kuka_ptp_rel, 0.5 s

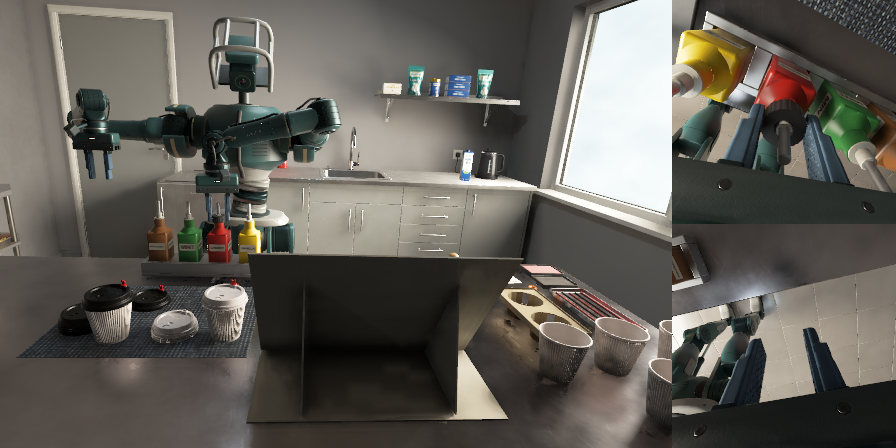R joints 115 95 -94 131 -77 107 38, 278 -379 262, 0 0 -100, 1 -100 0, 36. L joints 105 11 -106 104 102 -74 102, 368 -22 169, 0 0 -100, 21 -98 0, 36. Torso joints 507. Base. Camera 1460 233 467, -96 7 -27, 6 100 5

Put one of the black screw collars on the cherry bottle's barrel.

R: PTP_REL {A1 -0.14, A2 0.09, A3 -0.15, A4 0.11, A5 -0.20, A6 -0.22, A7 -0.03}
L: PTP_REL {A1 -3.27, A2 1.03, A3 2.97, A4 0.45, A5 -3.11, A6 -2.81, A7 -58.04}
L: GRIP(0.0)
SET_torso({t1 1.5})
